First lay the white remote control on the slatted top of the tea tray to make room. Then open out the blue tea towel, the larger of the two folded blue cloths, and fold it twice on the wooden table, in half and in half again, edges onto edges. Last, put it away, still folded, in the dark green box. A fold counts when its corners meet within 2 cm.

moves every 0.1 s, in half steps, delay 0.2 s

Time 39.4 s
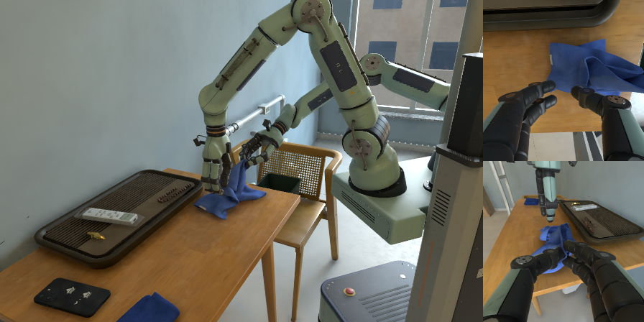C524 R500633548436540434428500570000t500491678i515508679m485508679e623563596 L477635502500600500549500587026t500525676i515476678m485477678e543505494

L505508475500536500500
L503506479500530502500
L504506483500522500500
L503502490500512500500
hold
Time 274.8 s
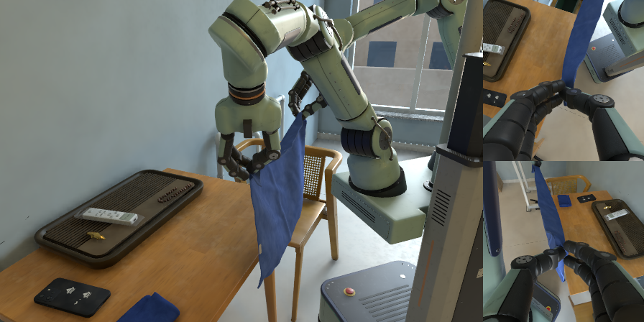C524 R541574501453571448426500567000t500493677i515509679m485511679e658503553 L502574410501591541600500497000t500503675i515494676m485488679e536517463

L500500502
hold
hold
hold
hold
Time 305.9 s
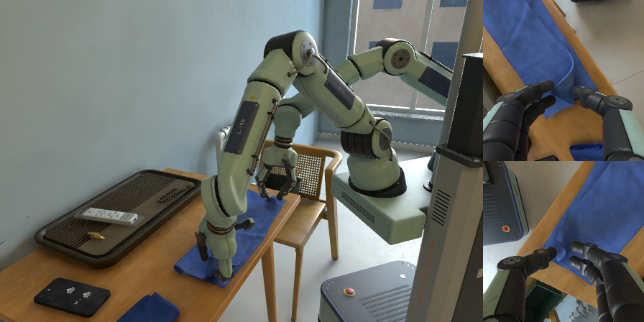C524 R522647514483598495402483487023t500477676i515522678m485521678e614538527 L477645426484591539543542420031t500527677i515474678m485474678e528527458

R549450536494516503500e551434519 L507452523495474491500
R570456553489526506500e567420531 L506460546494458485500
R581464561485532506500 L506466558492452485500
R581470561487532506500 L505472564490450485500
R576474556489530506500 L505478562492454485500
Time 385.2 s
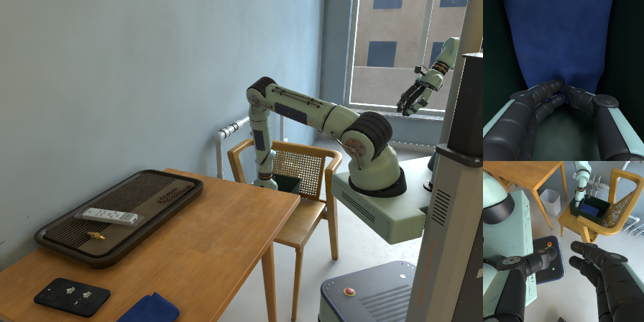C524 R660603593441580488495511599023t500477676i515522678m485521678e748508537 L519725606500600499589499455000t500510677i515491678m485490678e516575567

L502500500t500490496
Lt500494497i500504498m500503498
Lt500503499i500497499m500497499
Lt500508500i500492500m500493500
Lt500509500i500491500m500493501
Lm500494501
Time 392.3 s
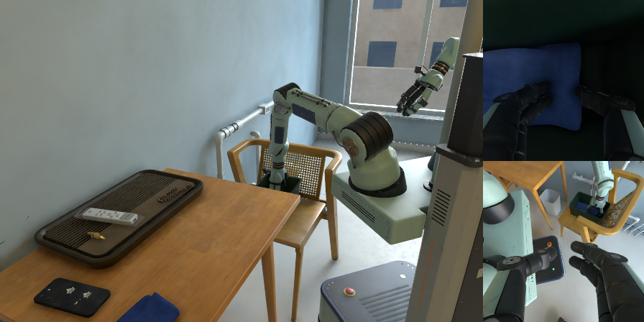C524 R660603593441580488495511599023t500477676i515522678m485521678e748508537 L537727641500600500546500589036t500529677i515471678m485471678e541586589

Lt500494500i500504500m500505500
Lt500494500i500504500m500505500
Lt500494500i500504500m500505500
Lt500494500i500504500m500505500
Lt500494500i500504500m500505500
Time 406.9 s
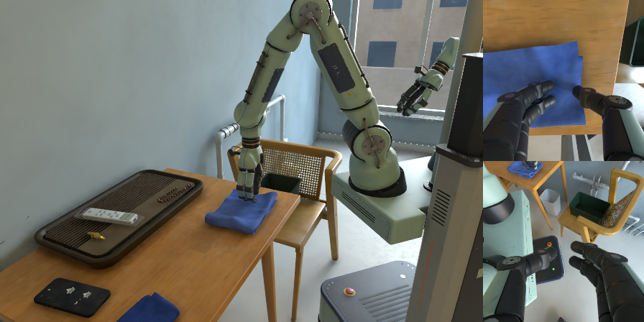C524 R660603593441580488495511599023t500477676i515522678m485521678e748508537 L503650518500600500543500590031t500528677i515475678m485474678e543505493

L500512500
L500500500i500499500
Lm500499501
hold
Lt500500499
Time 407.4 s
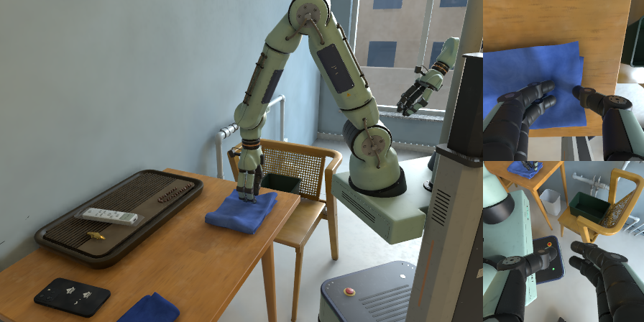C524 R660603593441580488495511599023t500477676i515522678m485521678e748508537 L503651518500600500543500591031t500527677i515475678m485475677e542506493

hold
Li500498500
Li500499500
Lt500497500i500503500m500504500
Li500504500m500505500
Lt500496501m500505500
L500502500t500496501i500504501m500505500
Lt500496500i500504500m500505500
Lt500494500i500505500m500506500
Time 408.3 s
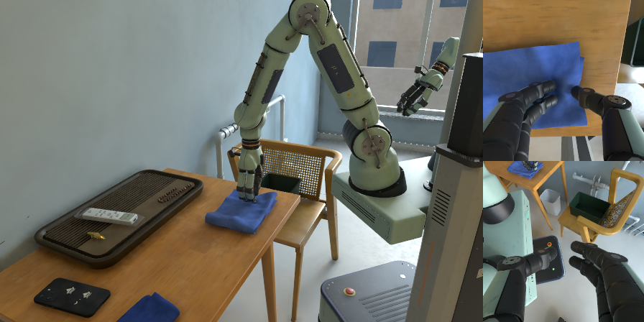C524 R660603593441580488495511599023t500477676i515522678m485521678e748508537 L503651518500600500543500590025t500525676i515477678m485478678e542506493

Lt500494500i500506500m500506500
Lt500495500m500506500
Lt500494500i500505500m500506500
Lt500494499i500506499m500507499
Lt500493499i500506499m500508499
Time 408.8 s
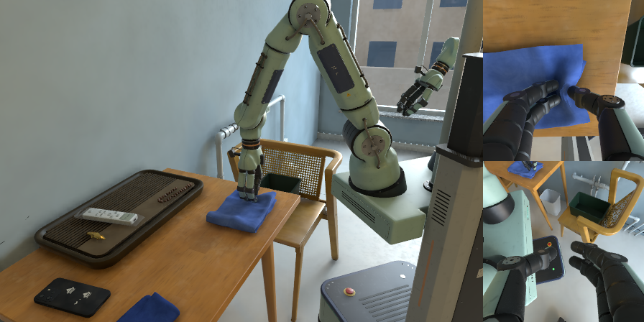C524 R660603593441580488495511599023t500477676i515522678m485521678e748508537 L503651518500600500543500590013t500518677i515483678m485483679e542506493

Lt500498499i500506500m500503499
Li500506500
Li500507499
Li500508499
Lt500495498i500505498m500505498
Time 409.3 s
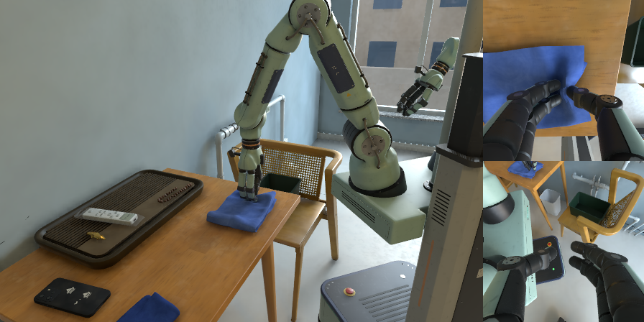C524 R660603593441580488495511599023t500477676i515522678m485521678e748508537 L503651518500600500543500590009t500517678i515486679m485485679e542506493

Lt500492497i500506497m500507498
L500502502t500489496i500508496m500509497
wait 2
L500500500
L500488498
L497474494
L497466494
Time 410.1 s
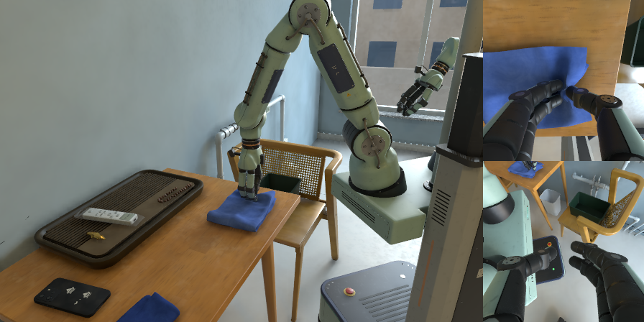C524 R660603593441580488495511599023t500477676i515522678m485521678e748508537 L503650518500600500543500590004t500515677i515490678m485488678e543505493

L497464494
L497464492
L495464493
L495466495
L497470494
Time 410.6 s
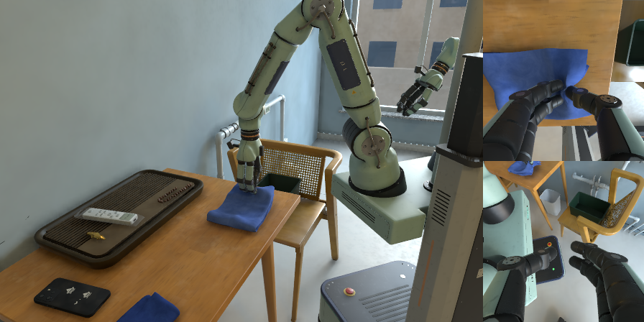C524 R660603593441580488495511599023t500477676i515522678m485521678e748508537 L502642517500600500543500590003t500515677i515490678m485489678e550502493

L499482496
L500494498
hold
hold
hold
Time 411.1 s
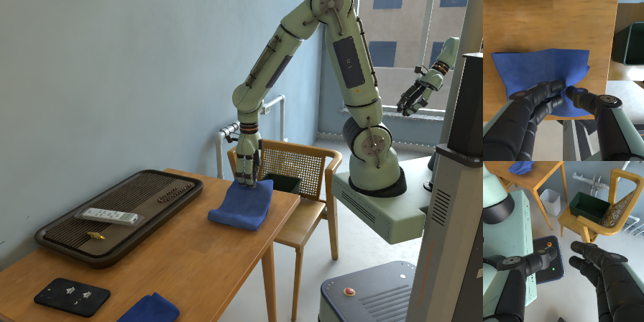C524 R660603593441580488495511599023t500477676i515522678m485521678e748508537 L502637516500600500543500590003t500515677i515490678m485489678e555500492

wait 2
L503516504
L505530507
L505538509
L503538510
L505536509
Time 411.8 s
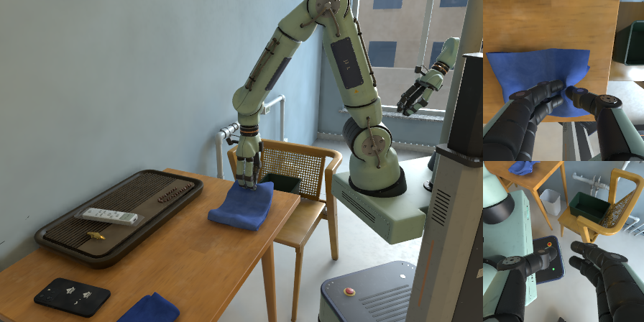C524 R660603593441580488495511599023t500477676i515522678m485521678e748508537 L502640516500600500542500591003t500515677i515491678m485489678e552501492

L505532509
L503520506
hold
hold
hold
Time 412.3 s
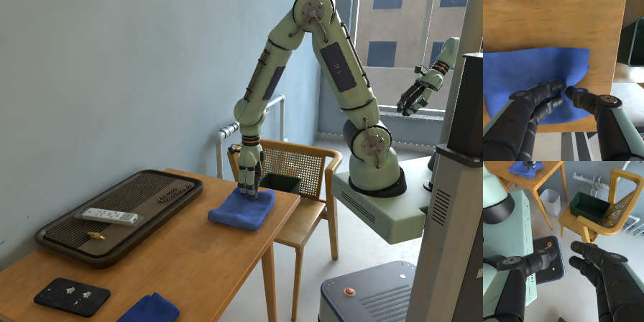C524 R660603593441580488495511599023t500477676i515522678m485521678e748508537 L503648519500600500543500590003t500515677i515491678m485489678e545505493

hold
Lt500493497i500504498m500505498
Lt500500498i500497499m500498499
Lt500507500i500489500m500491500
Lt500509500i500487500m500489500
Lt500509501i500488501m500490501
Lt500505500i500494500
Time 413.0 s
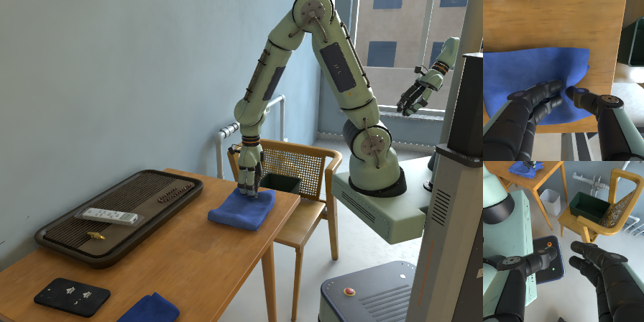C524 R660603593441580488495511599023t500477676i515522678m485521678e748508537 L503648519500600500543500590008t500517676i515487677m485486678e545504493

Lt500501500i500498500m500498500
hold
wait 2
L500488498
L499476496
L497470494
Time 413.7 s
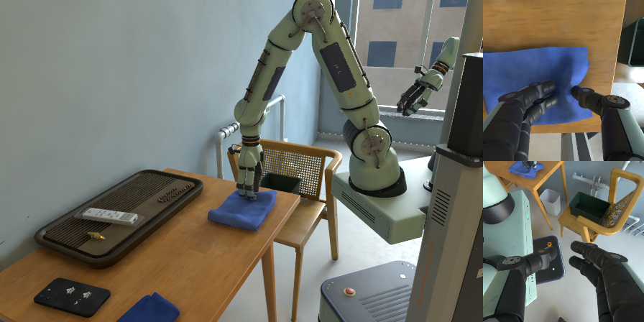C524 R660603593441580488495511599023t500477676i515522678m485521678e748508537 L503648519500600500543500590026t500525677i515477678m485477678e545504493

L497474496
L500484498
hold
hold
hold
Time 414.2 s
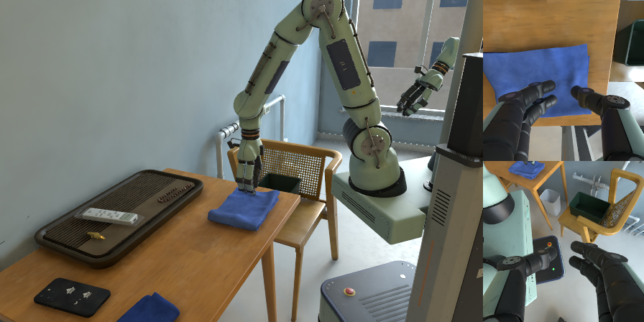C524 R660603593441580488495511599023t500477676i515522678m485521678e748508537 L503642518500600500543500591026t500524677i515477678m485477678e550502493

L506514513
L512528527
L511536525
L506534513
L503522506
hold
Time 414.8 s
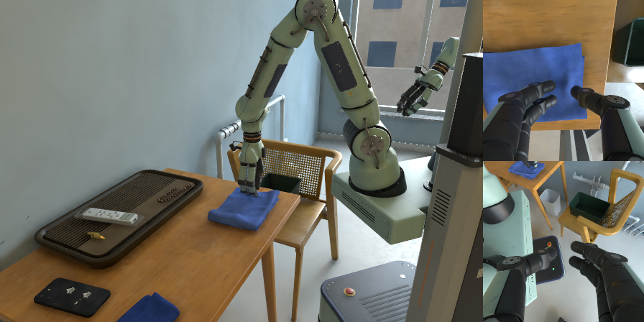C524 R660603593441580488495511599023t500477676i515522678m485521678e748508537 L505647521500600500543500590026t500524677i515477678m485477678e546504493

hold
hold
L500502500
L500508500
L500512500
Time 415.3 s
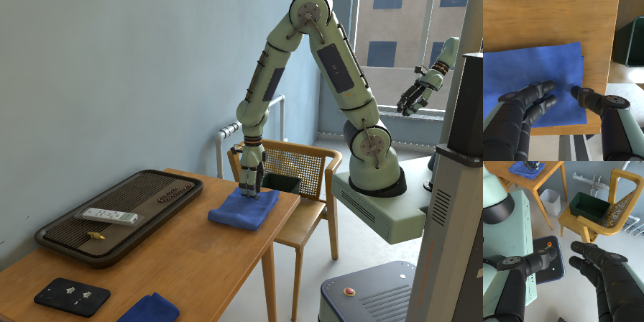C524 R660603593441580488495511599023t500477676i515522678m485521678e748508537 L505650522500600500543500591026t500524677i515477678m485477678e543505494

L500512500
L500500500
Li500500501
hold
Lt500501500
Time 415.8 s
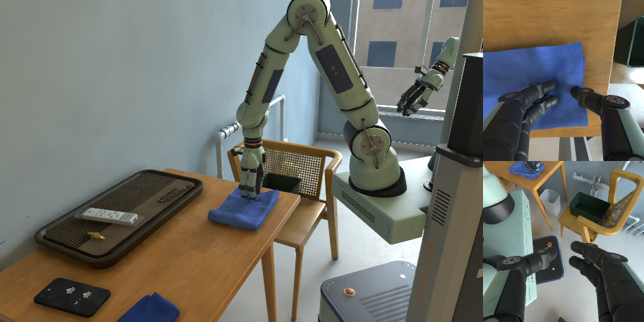C524 R660603593441580488495511599023t500477676i515522678m485521678e748508537 L505651522500600500543500590025t500524677i515477677m485477678e542506494

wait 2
Lt500499500i500501500
Lt500495500i500505500m500504500
L500500500
Lt500495500i500505500m500504500
Lt500495500i500506500m500505500
Lt500495500i500506500
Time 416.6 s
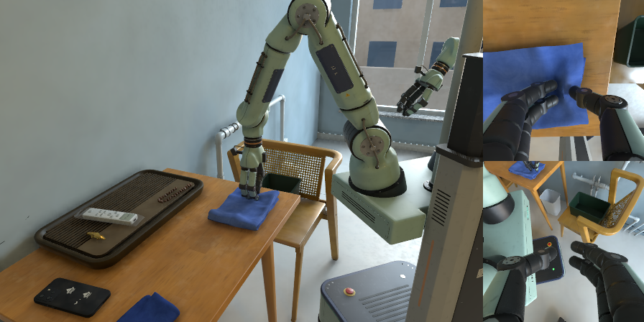C524 R660603593441580488495511599023t500477676i515522678m485521678e748508537 L505651522500600500543500590019t500521677i515480678m485480678e542506494

Lt500495500i500506500m500505500
Lt500495500i500506499m500505500
Lt500494500i500507499m500505500
Lt500494500m500506500
Lt500496499i500507499m500506499
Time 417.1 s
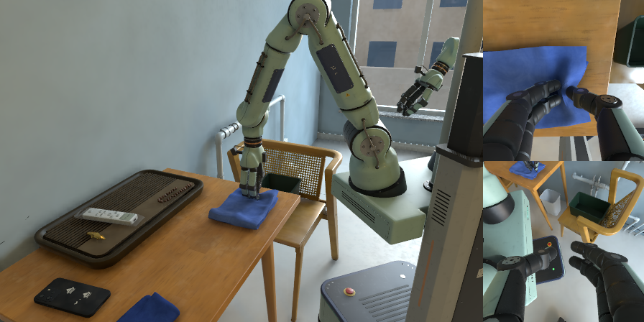C524 R660603593441580488495511599023t500477676i515522678m485521678e748508537 L505651522500600500543500590008t500515677i515486679m485485678e542506494

Lt500498499i500502499m500507499
Lm500507499
Lm500504499
Lt500493497i500505498m500504498
Lt500490496i500508497m500506497
Lt500489496i500509497m500507497
Lm500507497
Lt500490496
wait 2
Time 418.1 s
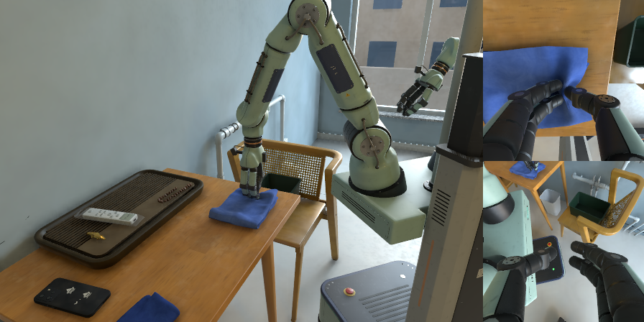C524 R660603593441580488495511599023t500477676i515522678m485521678e748508537 L505651522500600500543500590002t500513677i515489678m485489678e542506494

L500486498
L497472494
L497466492
L497466490
L495464493
L495464493
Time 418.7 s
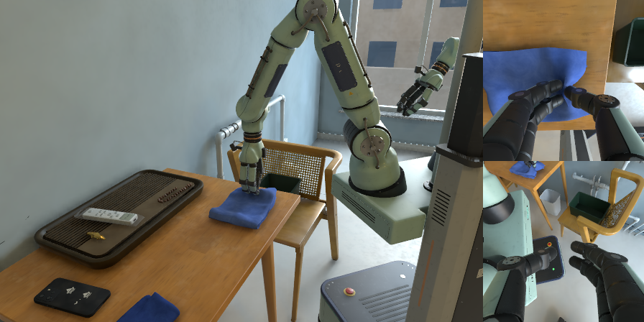C524 R660603593441580488495511599023t500477676i515522678m485521678e748508537 L505645521500600500543500590002t500513677i515489678m485489678e547504493

L497466492
L497472492
L497482496
hold
hold
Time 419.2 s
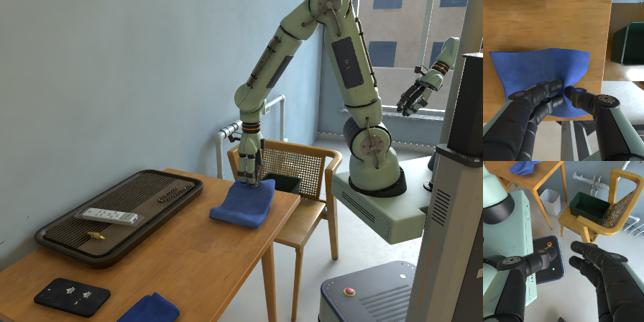C524 R660603593441580488495511599023t500477676i515522678m485521678e748508537 L503637519500600500543500590002t500512677i515489678m485489678e555500492

L500500500
hold
L497486492504500497500t500492497i500506498m500505498
L491464481511498494500t500493497
L486448474517498492500t500494497i500505498m500504498
L487446476517500492500t500494498
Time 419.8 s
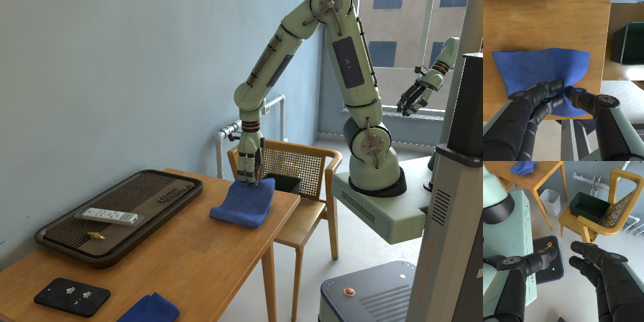C524 R660603593441580488495511599023t500477676i515522678m485521678e748508537 L503635518501600502542498591002t500513677i515489678m485489678e558499492

L490462483513502494500t500495498i500504499m500503499
L495482493
L500496498502500498500
L500500500
hold
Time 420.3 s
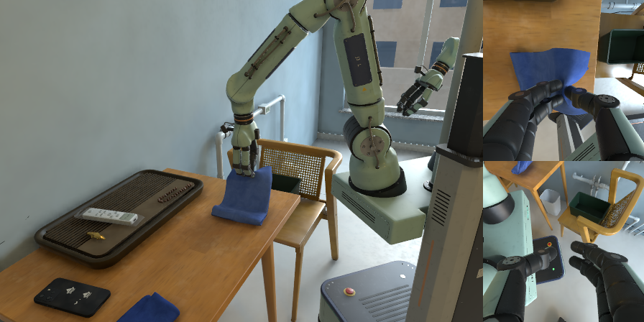C524 R660603593441580488495511599023t500477676i515522678m485521678e748508537 L501625514506599513542486590002t500513677i515489679m485488678e562498490

Lm500503499
hold
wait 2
L500498498511500494500
L499496494523500489500t500496498
L497496492532502485500
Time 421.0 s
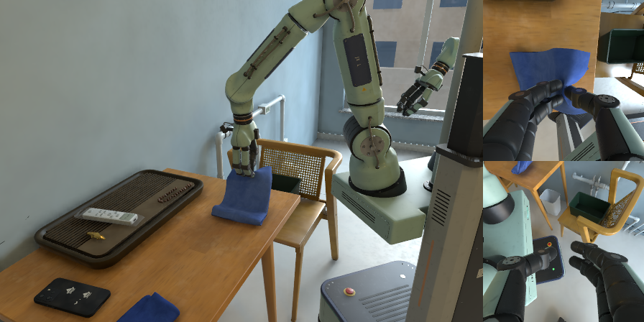C524 R660603593441580488495511599023t500477676i515522678m485521678e748508537 L501625514508599515542483589002t500513677i515489679m485488678e561498490

L497496492534502483500
L495494493536502483500
L495494493536502483500
L495496493536502483500
L497498494536500483500
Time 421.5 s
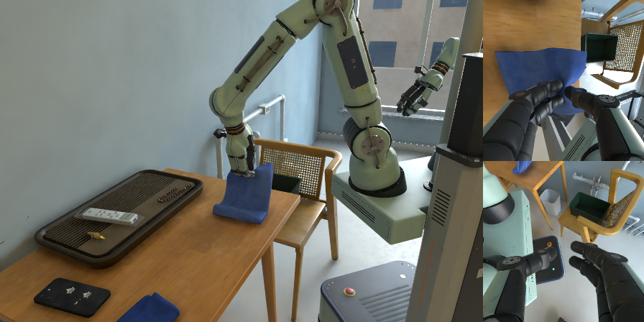C524 R660603593441580488495511599023t500477676i515522678m485521678e748508537 L500624513520589540539455581002t500513677i515489679m485489678e553501489

L497498494536500483500
L497496492536502485500
L497498494532502485500
L497498496525500489500
L500500498513500492500t500496499i500503499
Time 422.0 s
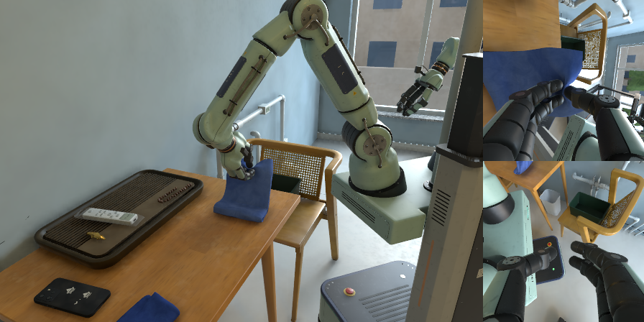C524 R660603593441580488495511599023t500477676i515522678m485521678e748508537 L500622512532569565531428561001t500512677i515490679m485489678e537509487

L500500500506500497500
hold
hold
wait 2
L483488492489502506500
L466478485479502511500
